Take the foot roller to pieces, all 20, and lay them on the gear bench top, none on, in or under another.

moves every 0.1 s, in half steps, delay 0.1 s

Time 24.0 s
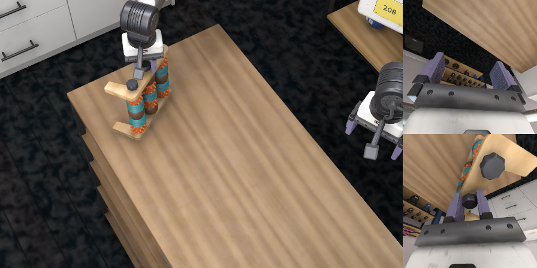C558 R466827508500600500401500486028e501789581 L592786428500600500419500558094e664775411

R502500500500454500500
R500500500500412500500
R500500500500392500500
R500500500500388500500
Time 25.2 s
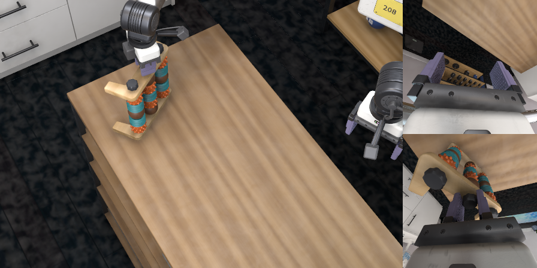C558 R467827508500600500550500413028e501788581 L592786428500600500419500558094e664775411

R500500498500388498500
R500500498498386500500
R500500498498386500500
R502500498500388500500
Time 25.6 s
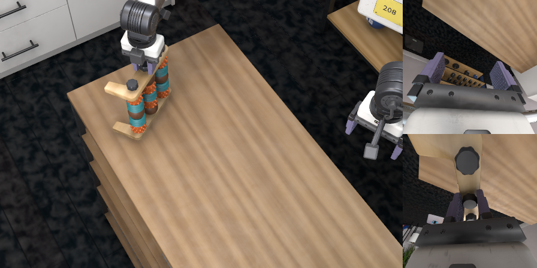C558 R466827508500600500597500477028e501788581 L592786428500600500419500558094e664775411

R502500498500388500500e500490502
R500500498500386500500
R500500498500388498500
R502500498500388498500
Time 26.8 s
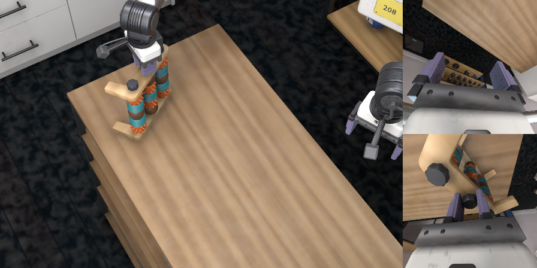C558 R466827508500600500441500581028e501787581 L592786428500600500419500558094e664775411

hold
hold
R500500500500500500514
R500500500500500500512
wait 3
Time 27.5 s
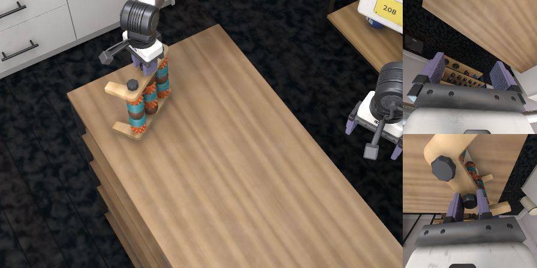C558 R466827508500600500432500574028e501787581 L592786428500600500419500558094e664775411

hold
hold
hold
R500500500500524500500
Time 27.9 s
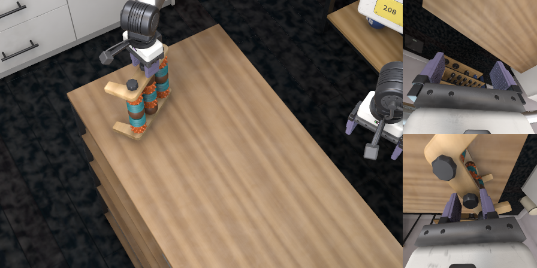C558 R467827508500600500432500574040e501787581 L592786428500600500419500558094e664775411

R500500500500568500500
R500500500500600500500e500494502
R500500500500612500500
R500500500500612500500
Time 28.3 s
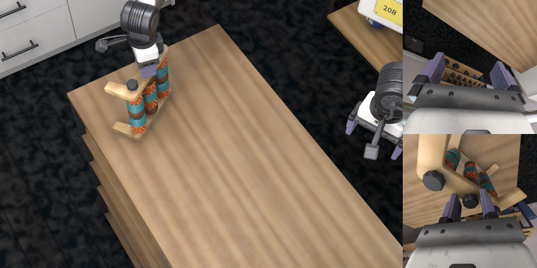C558 R467827508500600500478500597040e501787581 L592786428500600500419500558094e664775411

R500500500500612500500
R500500500500612500500
R500500500500612500500
R500502500500614500500
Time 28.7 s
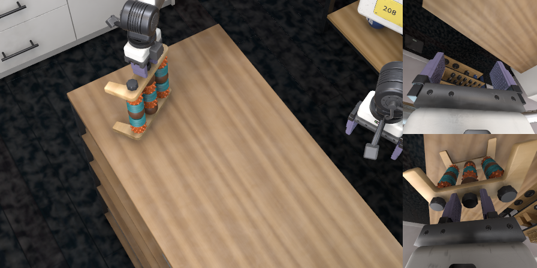C558 R466827508500600500556500583040e501788581 L592786428500600500419500558094e664775411

R500500500500612500500e500498500
R500500500500612500500
R500500500500612500500
R500500500500612500500
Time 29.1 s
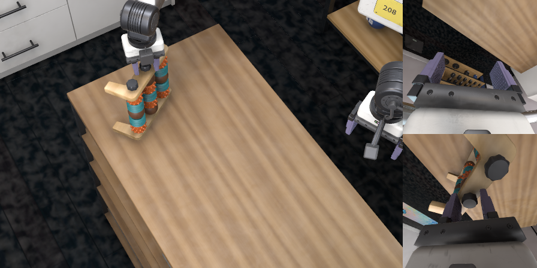C558 R466827508500600500599500516040e501788581 L592786428500600500419500558094e664775411

R500500500500612500500e500500500
R500500500500614500500
R500500500500612500500
R500500500500612500500
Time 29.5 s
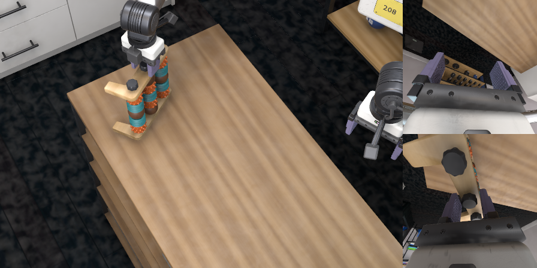C558 R466827508500600500579500439040e501788581 L592786428500600500419500558094e664774411

R500500500500612500500e500500500
R500500500500612500500
R500500500500612500500
R500500500500612500500e500498500
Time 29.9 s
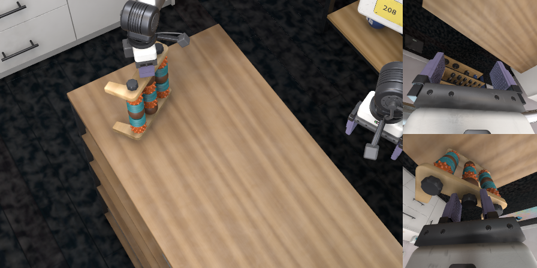C558 R466827508500600500510500400040e501789581 L592786428500600500419500558094e664775411

R500500500500612500500
R500500502500612500500
R500500500500612500500
R500500500498612500500
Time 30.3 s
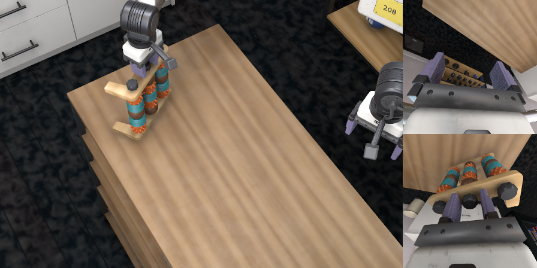C558 R466827508500600500434500425040e501789581 L592786428500600500419500558094e664775411

R500500500498612500500e500500502
R500500500500588500500
R500500500500546500500
hold
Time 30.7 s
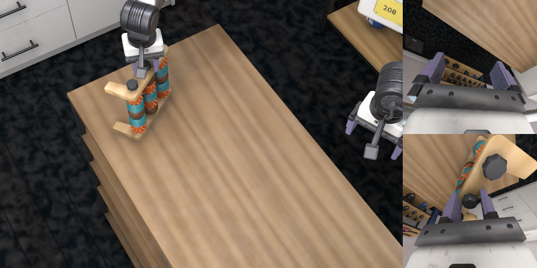C558 R466827508500600500401500484040e501789581 L592786428500600500419500558094e664775411

hold
R500498500500498500476
hold
hold
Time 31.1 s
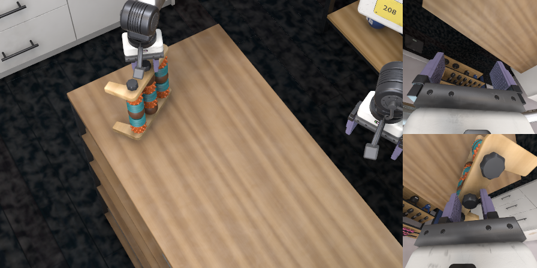C558 R466827508500600500401500486040e501790581 L592786428500600500419500558094e664775411

hold
hold
hold
hold
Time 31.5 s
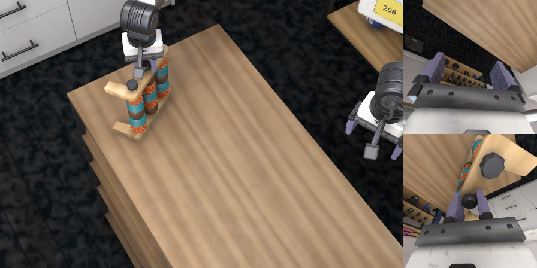C558 R466827508500600500401500485028e501790581 L592786428500600500419500558094e664775411

hold
R502500500500476500500
R502500500500432500500
R500500500500400500500
R500500500500390500500e500492502
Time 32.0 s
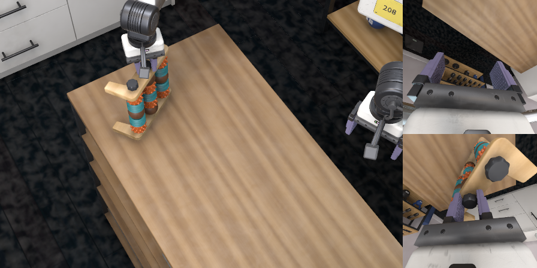C558 R466827508500600500407500465028e501790581 L592786428500600500419500558094e664775411

R500500500500388500500
R500500500500388500500
R500500500500388500500
R500500500500386500500
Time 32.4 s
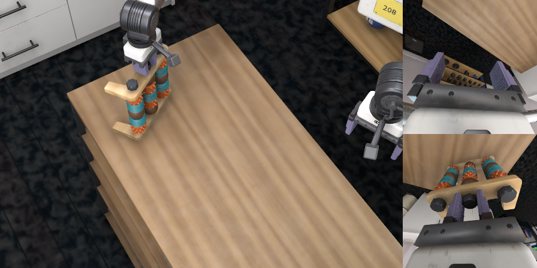C558 R466827508500600500461500408028e501789581 L592786428500600500419500558094e664775411

R500500500500388500500
R500500498500388500500e500494500
R500500498500388500500
R500500498498386500500
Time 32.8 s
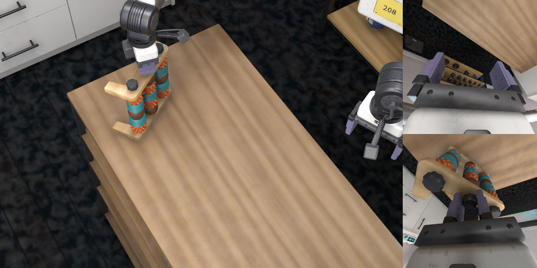C558 R467826508500600500540500408028e501789581 L592786428500600500419500558094e664775411

R500500498498386500500
R500500498500386500500
R500500498498388500500e500496502
R500502498498388500500
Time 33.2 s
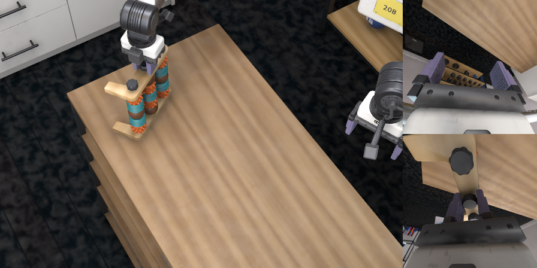C558 R466826508500600500594500467028e501788581 L592786428500600500419500558094e664775411

R502502498500388500500
R502500498500388500500
R502502498500386500500
R500502498500386498500e500494500
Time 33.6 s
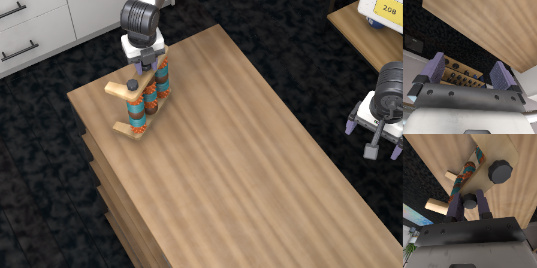C558 R466826508500600500589500546028e501788581 L592786428500600500419500558094e664775411

R500502498500388498500
R500502498500388498500
R502502498500388500500
R502502498500388500500
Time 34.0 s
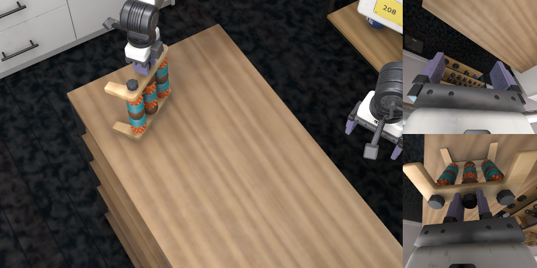C558 R466826508500600500527500596028e501787581 L592786428500600500419500558094e664775411

R502502500500386500500e500496502
R502502500500388500500
R500502500500412498500
R500502500500454498500
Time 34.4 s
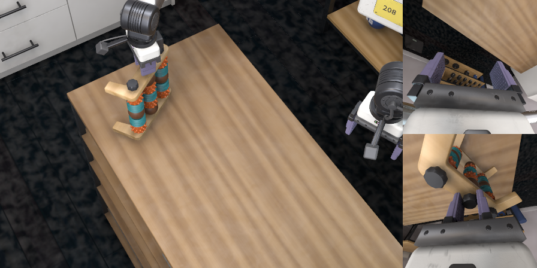C558 R466826508500600500449500586028e501787582 L592786428500600500419500558094e664775411

hold
hold
hold
R502502500500500500515
R502502500500500500512
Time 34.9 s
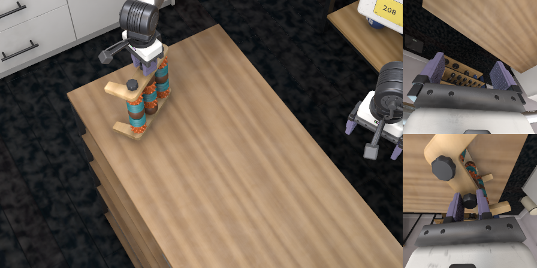C558 R466826508500600500433500574028e501787581 L592786428500600500419500558094e664775411

hold
hold
hold
hold
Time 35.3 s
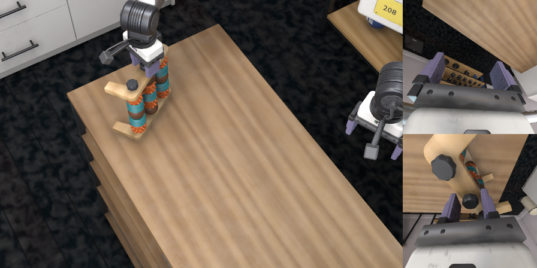C558 R467827508500600500433500574040e501787581 L592786428500600500419500558094e664775411

R500498500500524500500
R500500500500568500500
R500500500500600500500e500494502
R500500500500612500500
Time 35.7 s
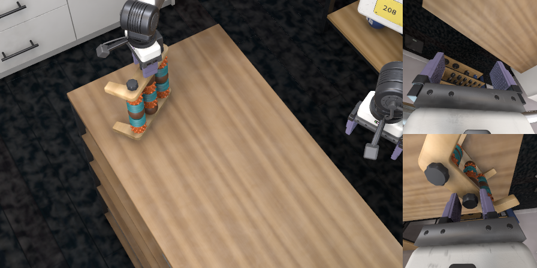C558 R467827508500600500459500591040e501787581 L592786428500600500419500558094e664775411

R500498500500612500500
R500500500500612500500
R500500498500614500500
R500500500502614500500
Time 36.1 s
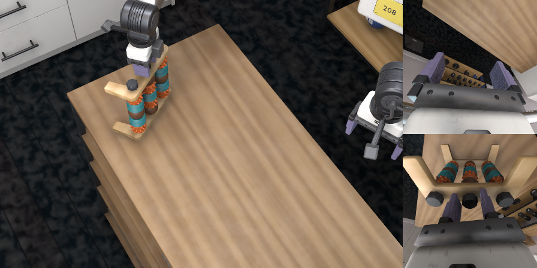C558 R467826508500600499538501593040e501787582 L592786428500600500419500558094e664775411

R500500500500612500500
R500500500500612500500e500498500
R500500500500612500500
R500500500500612500500
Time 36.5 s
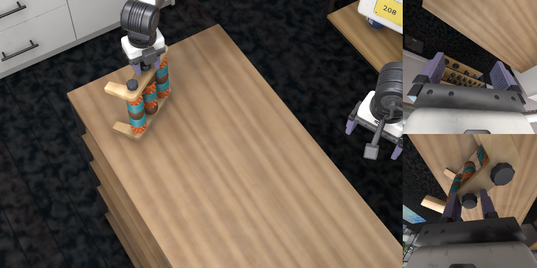C558 R467827508500600500593500536040e501788581 L592786428500600500419500558094e664775411

R500500500500614500500
R500500500500614498500
R500500500500612500500e500500500
R500500500500612500500
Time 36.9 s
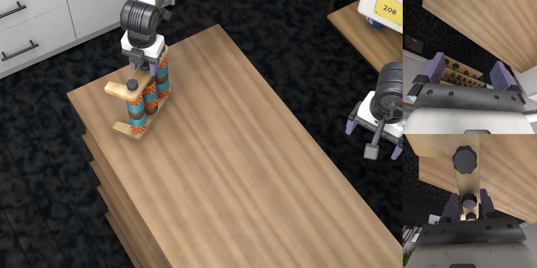C558 R467826508500600500590500456040e501789581 L592786428500600500419500558094e664775411

R500500500500612500500
R500500500500612500500e500500500
R500500500500614500500
R500500500500614500500
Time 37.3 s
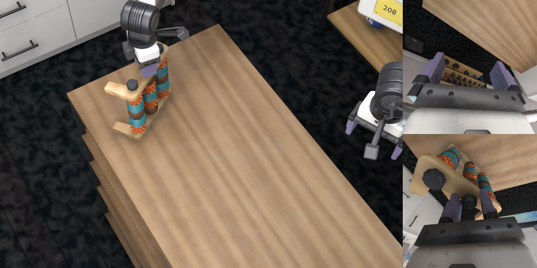C558 R467826508500600500529500404040e501789581 L592786428500600500419500558094e664775411

R500500500500612500500
R500500500500612500500e500500500
R500500500500612500500
R500500500500612500500
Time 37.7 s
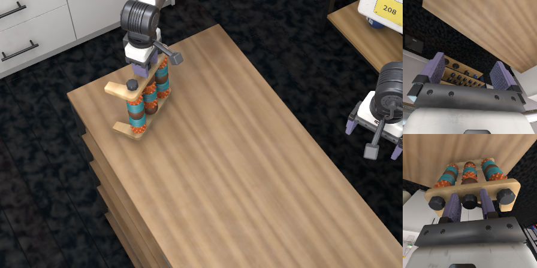C558 R467826508500600500450500413040e501789581 L592786428500600500419500558094e664775411

R500500500500612500500
R500500500500612500500e500500500
R500500500500588500500
R500500500500546500500
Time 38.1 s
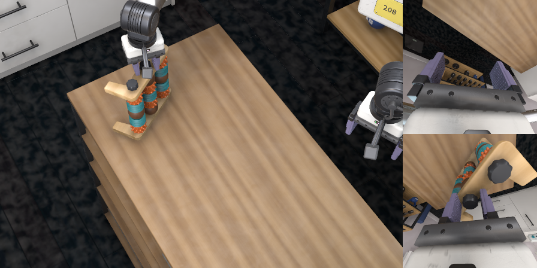C558 R467827508500600500403500475040e501790581 L592786428500600500419500558094e664775411

hold
hold
R500500500498498500477
hold
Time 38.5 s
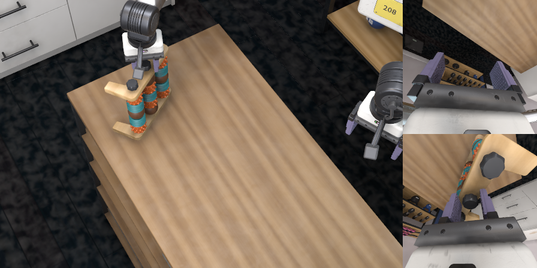C558 R467827508500600500401500487040e501790581 L592786428500600500419500558094e664775411

R500500500500500500500
hold
hold
hold
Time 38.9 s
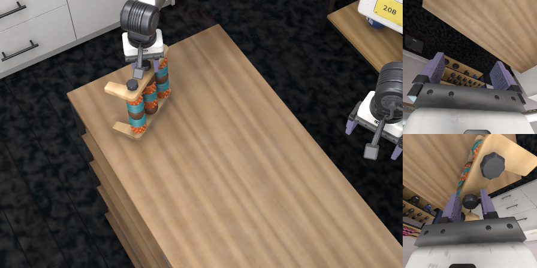C558 R467827508500600500401500486040e501790581 L592786428500600500419500558094e664775411

hold
hold
hold
hold
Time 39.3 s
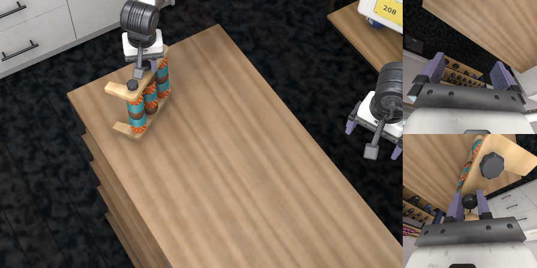C558 R467827508500600500401500486027e501790581 L592786428500600500419500558094e664775411

R500500500500476500500
R500500500500432500500
R500500500500400500500
R500500500500390500500e500492502
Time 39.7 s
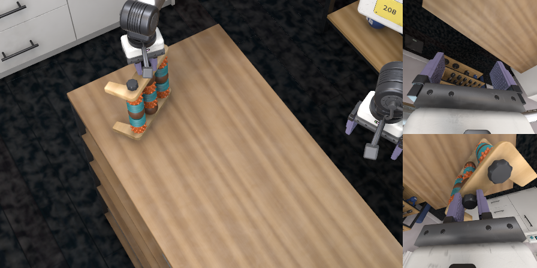C558 R466827508500600500410500456027e501790581 L592786428500600500419500558094e664775411

R500500500500388500500
R500500500500388500500
R500500500500388500500
R500500500498386500500
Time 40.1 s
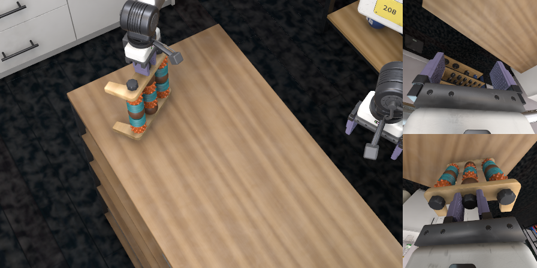C558 R467827508500600500469500405027e501789581 L592786428500600500419500558094e664775411

R500500500498386500500
R500500498500388500500e500490502
R500500498498388500500
R500500498498388500500
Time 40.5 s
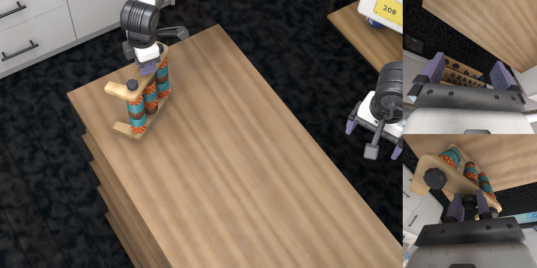C558 R467826508500600501549500413027e501788581 L592786428500600500419500558094e664775411

R500500498498388500500
R500500498498386500500
R500500498500386500500
R500500498500388500500
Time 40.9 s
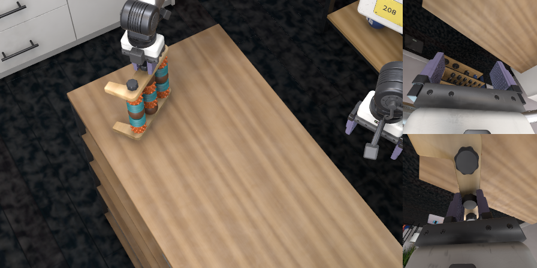C558 R466826508500600500597500476027e501788581 L592786428500600500419500558094e664775411

R500500498500388498500e500494500
R500500498500388498500
R502500498500388498500
R502500498500388500500
